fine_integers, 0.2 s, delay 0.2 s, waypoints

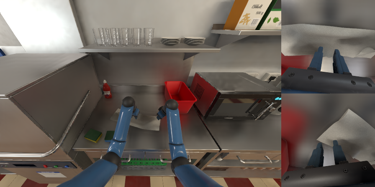R 635 -152 66, 36 16 -92, -57 81 -9, 28. L 628 57 80, 33 -9 -94, 40 92 5, 30. Camera 119 0 664, 82 1 -58, 1 -100 0
63521,-15236,6643,-8505,25997,520,2828,62842,5697,7982,5752,27343,-357,2971

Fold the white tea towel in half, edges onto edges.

61565,-13932,6534,-4673,26861,96,3628,65634,10430,8473,7529,27264,-133,2971
